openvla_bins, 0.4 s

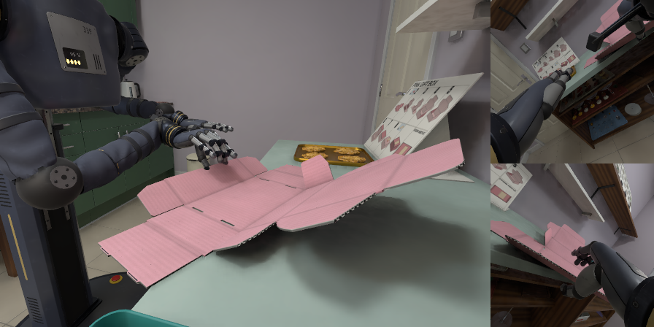R -63 6 603, 53 82 -21, 58 -54 -62, 62, tips 15 13 124, 21 99 126, 4 80 125, -12 85 122, -28 90 109. L -132 -58 889, 46 88 9, -83 40 40, 30, tips 56 -104 75, 26 -143 97, 4 -154 102, -17 -145 98, -40 -123 85. Base. Camera 1011, 1 -96 -27

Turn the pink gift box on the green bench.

128 128 128 128 128 128 143 128 131 128 128 128 128 128 123 128 128 123 128 128 128 128 128 128 128 128 128 128 78 128 128 128 128 128 128 128 128 128 128 128 128 128 128 128 128 128 128
